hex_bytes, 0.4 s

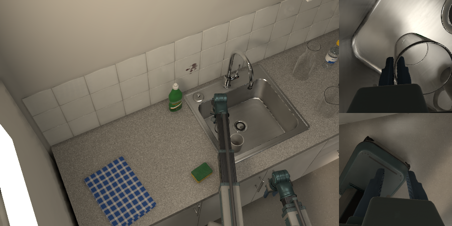R 503 1895 674, 0 100 0, 98 0 19, 36. L 253 1895 1118, 0 100 0, 95 0 -32, 4. Camera 2710, -1 85 53, 100 1 0

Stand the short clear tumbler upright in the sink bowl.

7FF8008468008008008CC80280684E809800800FFF
